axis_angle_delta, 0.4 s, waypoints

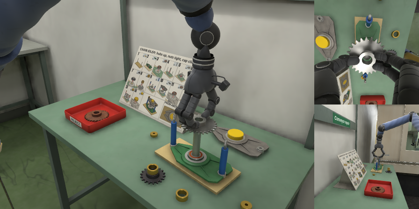R 228 -795 165, 0 0 -100, -73 68 0, 33, tips 0 -29 158, 15 28 160, -15 26 160. Base. Camera -477 -731 562, 90 8 -44, 9 -100 0

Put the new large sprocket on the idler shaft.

position: 0.3 0.1 -0.5; gripper: 1.8; thumb: 0.0 1.0 -0.4; index: 0.0 -1.2 -0.6; middle: 0.0 -0.8 -0.4
base: 0.0 0.0 0.0
